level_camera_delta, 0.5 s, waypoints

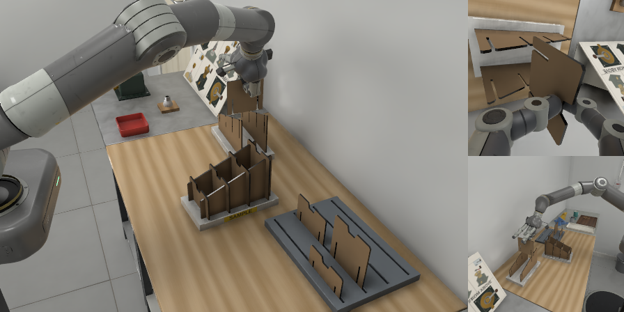R 36 596 1285, -4 85 52, -39 -49 78, 0, tips 0 6 167, 30 126 155, 0 26 177, -30 126 156. Camera 825, 0 55 84, 100 1 0

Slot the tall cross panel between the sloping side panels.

R499561499498500499500t500505497i500500500m500485494r500499501
